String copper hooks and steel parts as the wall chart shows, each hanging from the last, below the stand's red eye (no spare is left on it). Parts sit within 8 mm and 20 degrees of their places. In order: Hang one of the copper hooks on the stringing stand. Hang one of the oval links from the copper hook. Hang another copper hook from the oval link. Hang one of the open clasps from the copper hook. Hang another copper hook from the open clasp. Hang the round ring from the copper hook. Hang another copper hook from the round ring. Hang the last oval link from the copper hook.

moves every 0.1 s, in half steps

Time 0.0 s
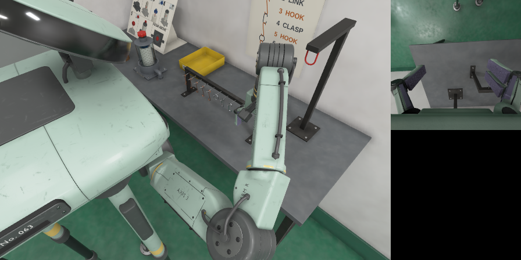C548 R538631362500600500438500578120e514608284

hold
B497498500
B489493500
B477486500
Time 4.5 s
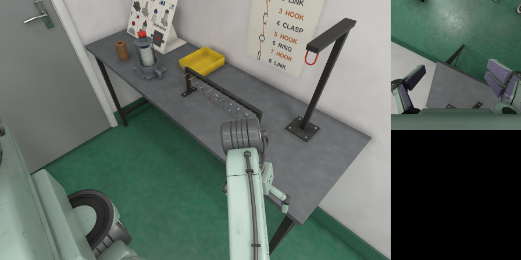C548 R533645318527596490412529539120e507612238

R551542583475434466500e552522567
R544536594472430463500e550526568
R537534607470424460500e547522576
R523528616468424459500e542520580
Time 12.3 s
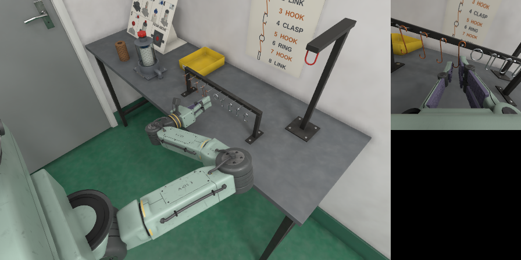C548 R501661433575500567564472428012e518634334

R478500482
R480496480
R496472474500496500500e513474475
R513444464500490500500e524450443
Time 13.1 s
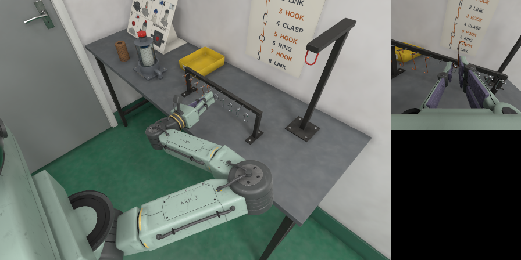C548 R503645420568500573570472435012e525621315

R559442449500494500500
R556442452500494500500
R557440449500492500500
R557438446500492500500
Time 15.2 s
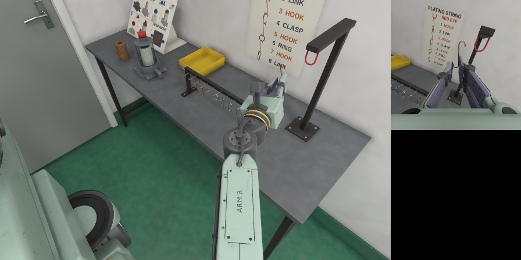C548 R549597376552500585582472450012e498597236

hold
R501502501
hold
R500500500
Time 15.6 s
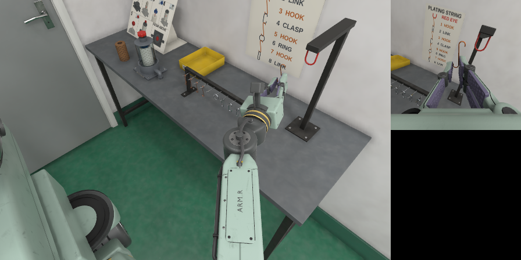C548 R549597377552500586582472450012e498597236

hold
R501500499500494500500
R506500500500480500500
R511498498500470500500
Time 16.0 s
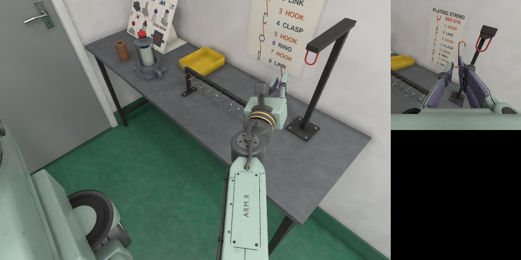C548 R550597377547500589585472455012e498599235

R510498496500466500500
R509500498500466500500
R509500498500466500500
R509500498500466500500
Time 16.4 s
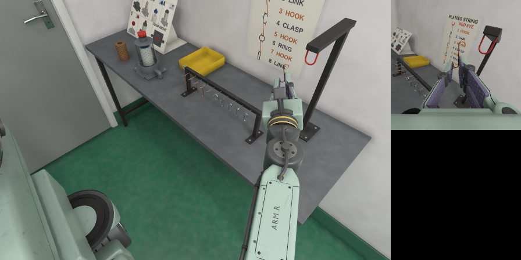C548 R552597376521500598594472480012e499601234

R510498496500466500500
R510498496500466500500
R510498496500466500500
R510500496500466500500e529506533
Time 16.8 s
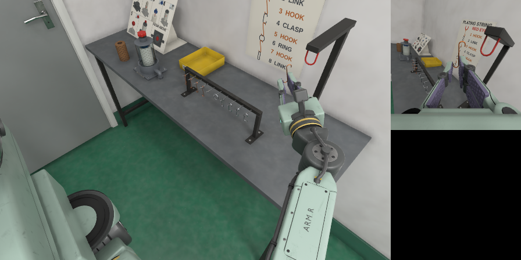C548 R554597375496500600596472503012e504603239

R510500496500466500500e532506539
R510500496500466500500e534508544
R510500496500466500500
R510498496500468500500
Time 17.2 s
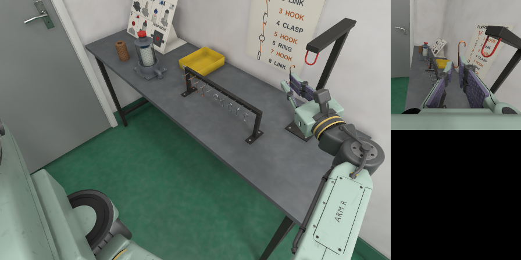C548 R556597374472500596592472527012e511605248

R509498498500468500500
R509500498500466500500
R510500496500466500500
R510500496500468500500
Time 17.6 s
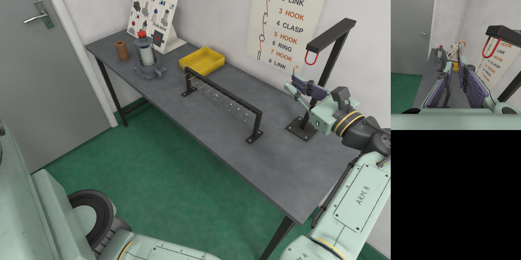C548 R558597373450500587583472548012e519609261

R510498496500466500500e529512589
R509498498500474500500
R503498500500486500500
hold
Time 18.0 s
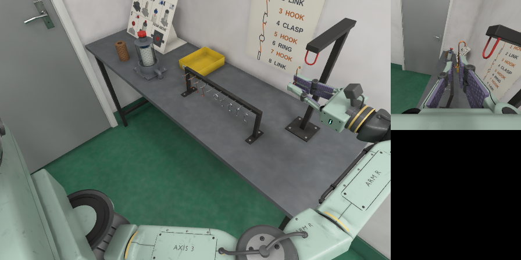C548 R560596372437500578575472560012e524611275

hold
hold
R509500508
R516502515
R522504521
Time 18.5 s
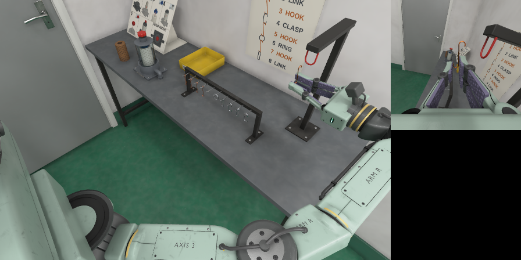C548 R561596373437500578575472560012e525611278

R522502521500498500500
R522500521
R519500521
R518500517
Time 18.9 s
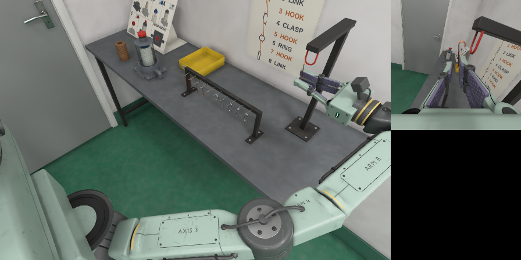C548 R566597378436500577574472561012e526613290

R515500514
R515500514
R513502515
R508504509
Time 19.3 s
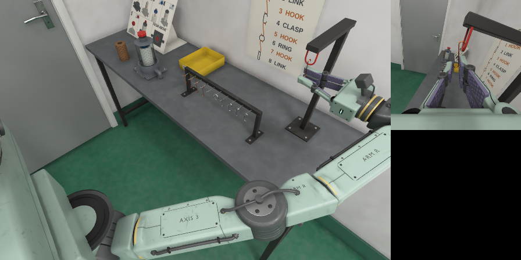C548 R569597381436500577574472561012e526614300

R503508503
R501508499
R500508500
R500506500
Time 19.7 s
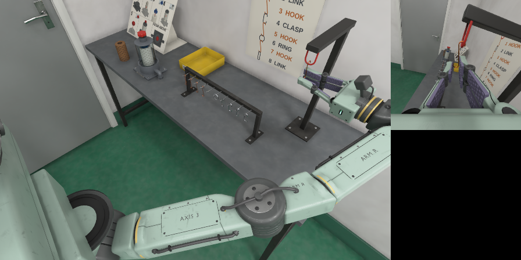C548 R569599381436500577574472561012e526615300

R500502500
hold
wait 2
R500502500
R500504500
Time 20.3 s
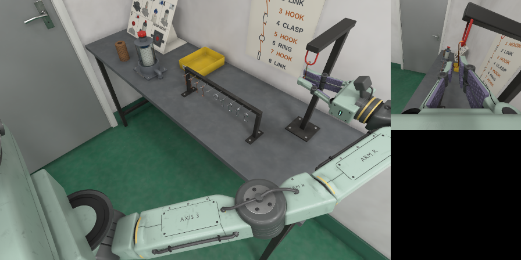C548 R569599381437500577574472561012e526615300

R500506500
R500506500
hold
hold
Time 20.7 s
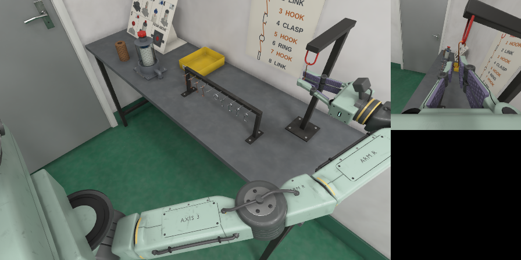C548 R569600381437500577574472561012e526616299

R500500500500498500514
hold
R499500501500500500500
hold
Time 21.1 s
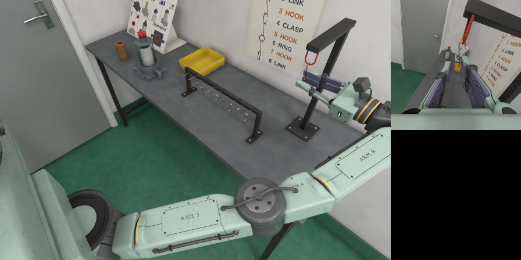C548 R569600382436500577574472562023e526616300

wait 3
R500500500
hold
hold
R506500495
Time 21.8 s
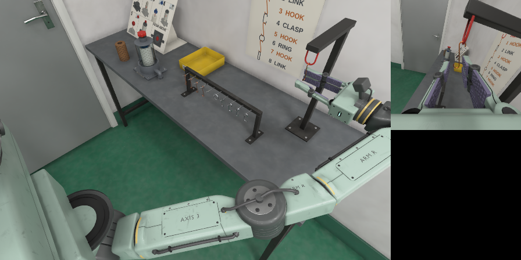C548 R569600381436500577574472561026e526616300

R511500488
R512500486
R512500486
R511498488
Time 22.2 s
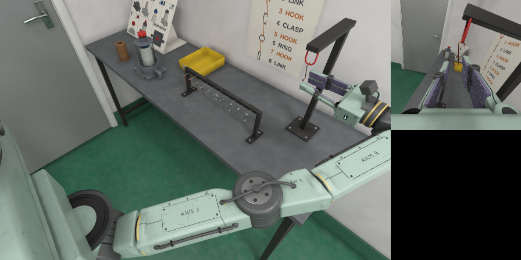C548 R572600379436500577574472561026e526616305

R509500486e489506550
R508500491500504503500e507500481
R502502493498508504500e516494395
R495504488497510505500
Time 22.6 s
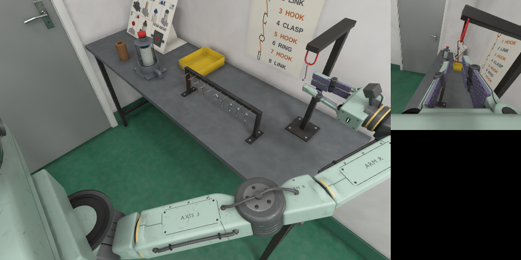C548 R573600376439499579577474559026e526616301

R492502488496510504500
R492502491496512504500e497502416
R491502487495516507500e491502403
R490502480495522510500e483494389
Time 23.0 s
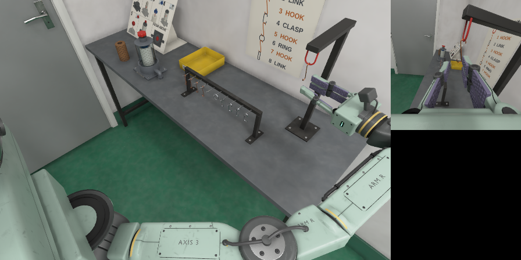C548 R571601374447500585583480552026e526616281

R487502477494524511500
R488502481492522509500
R493502490
R497502497499504501500
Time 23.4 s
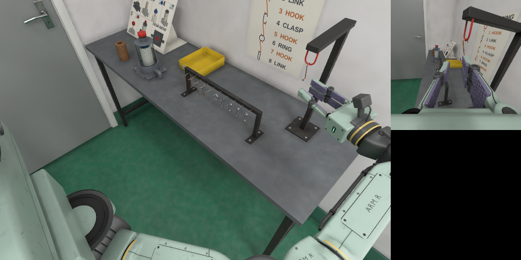C548 R569601371458500591590486542026e522613264

R500502500
hold
hold
R486506502500514503492
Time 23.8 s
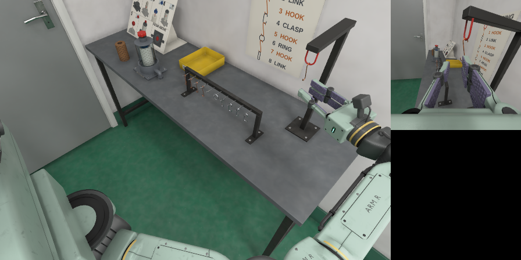C548 R569601371459500591590486541026e522614264

R474514504500528506500
R465516499500532506500
R465518499500532506500e453490418
R466518501500532506500
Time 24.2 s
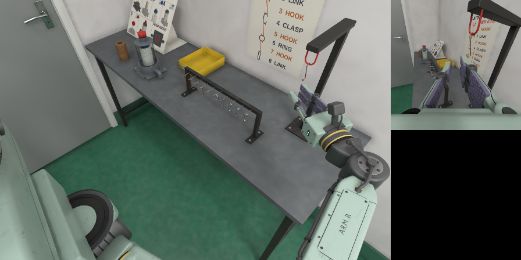C548 R562605372481499598598490519018e514613247

R466520501498534507500
R467518500500532508500
R469518501501532507500
R467520502500532506500
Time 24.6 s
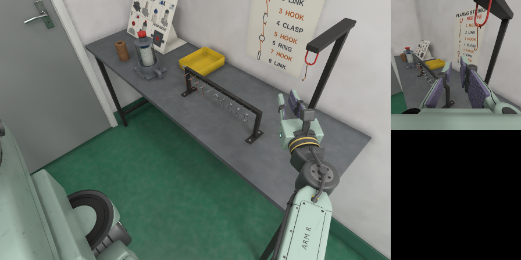C548 R556608372502498600600495498018e505613236

R466520501500532506500
R466520498498532507500
R466524501498532507500
R458538525500530503500
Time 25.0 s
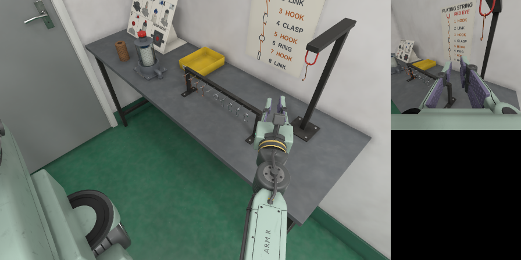C548 R548613373528500596596500472018e500615229

R449554551500528500500
R441566566500526500500e562576557
R438566566500526500500e568578573
R437564565500526500500e571572597
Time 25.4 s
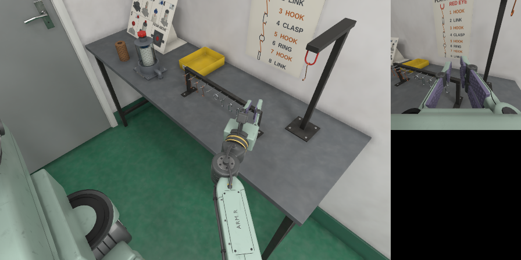C548 R536627386546500589589500454018e511629239

R436564566499526501500
R440562565499526501500
R438564563500526500500
R440564562500528500500
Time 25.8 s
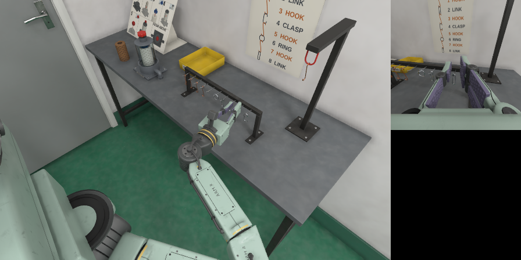C548 R522640399561500579579500439018e524642265

R440564559500526500500
R458550549500520500500
R474538540500514500500
R483532534500510500500
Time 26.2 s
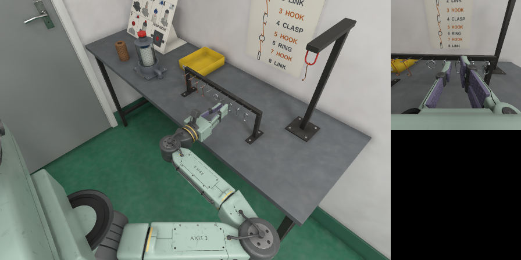C548 R514649409571500571571500429018e527651293

R481530533499508501500
R480530534499508501500
R483526532500508500500
R489516521
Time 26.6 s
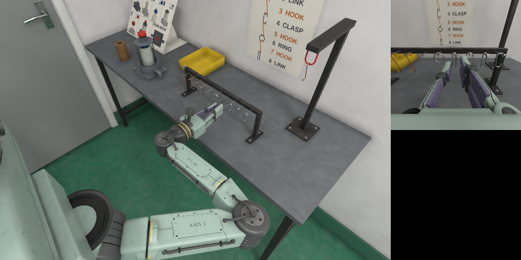C548 R511655416574500567567500426018e525655306

hold
hold
hold
hold
R505500506
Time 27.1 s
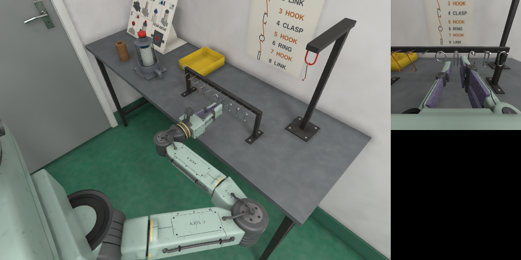C548 R510656417575500567567500425018e524656308

R511502509
R514502512
R512502513
R512500513
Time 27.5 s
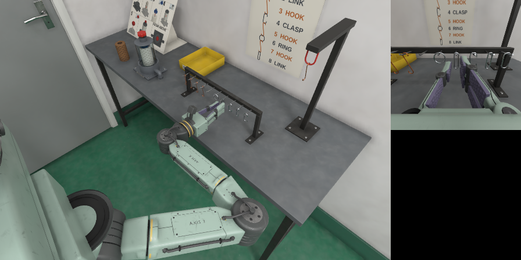C548 R513656419575500567567500425018e524656308

R514500512
R514500512
R514502512
hold
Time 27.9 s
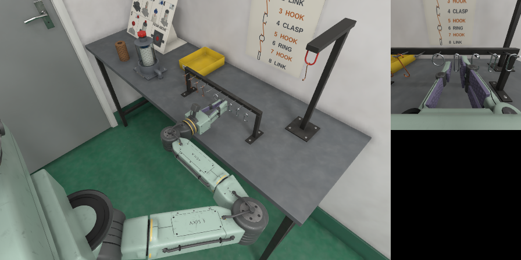C548 R516656422575500567567500425018e524655309

hold
hold
hold
R500500500500500500490
hold
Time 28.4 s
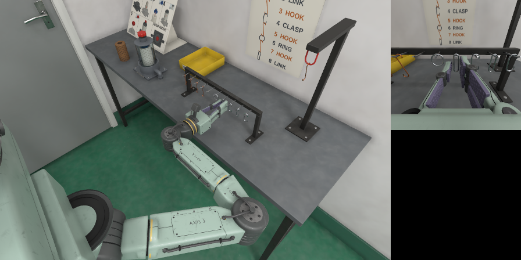C548 R516656422575500567567500425018e524655308

hold
hold
hold
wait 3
R501498501
